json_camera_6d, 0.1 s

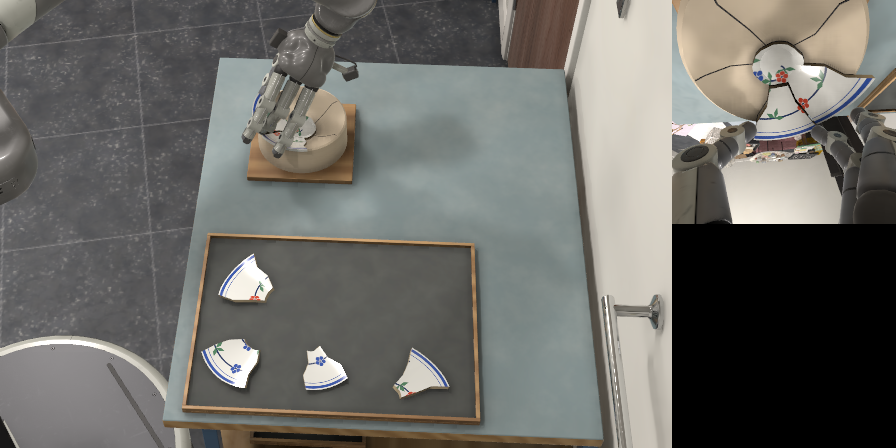R -123 -209 1996, -54 62 57, 2 69 -73, 74, tips 0 -50 176, 30 95 176, 0 48 178, -30 95 175. Base. Camera 2359, 0 -61 -79
{"arm": {"position": [-0.123, -0.209, 1.996], "rotation": [0.844, 0.380, 0.378, 0.018, 0.685, -0.728], "gripper": 0.074, "thumb": [0.000, -0.050, 0.176], "index": [0.030, 0.095, 0.176], "middle": [0.000, 0.048, 0.178], "ring": [-0.030, 0.095, 0.175]}, "base": [0.000, 0.000, 0.000]}

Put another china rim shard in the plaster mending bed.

{"arm": {"position": [-0.123, -0.208, 1.996], "rotation": [0.845, 0.379, 0.378, 0.018, 0.685, -0.728], "gripper": 0.060, "thumb": [0.000, -0.043, 0.175], "index": [0.030, 0.094, 0.177], "middle": [0.000, 0.036, 0.176], "ring": [-0.030, 0.094, 0.176]}, "base": [0.000, 0.000, 0.000]}
